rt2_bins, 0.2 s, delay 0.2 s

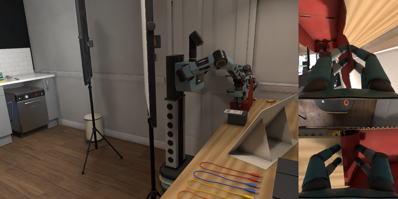R 409 75 863, 0 11 -99, -2 99 11, 35, tips 19 -25 131, 19 26 131, -19 25 131, -19 -25 131. L 477 305 964, 35 -69 -63, 94 28 21, 0, tips 19 7 131, 19 -7 131, -19 -7 130, -19 6 132. Base. Camera 742 -1769 1392, -52 82 -25, 85 53 -4

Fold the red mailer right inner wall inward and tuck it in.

0 128 128 128 127 128 128 176 128 128 128 128 128 128 128 128 129 128 128 128 128 128 128 128 128 128 254 128 128 128 128 128 128 128 128 128 128 128 128 128 128 128
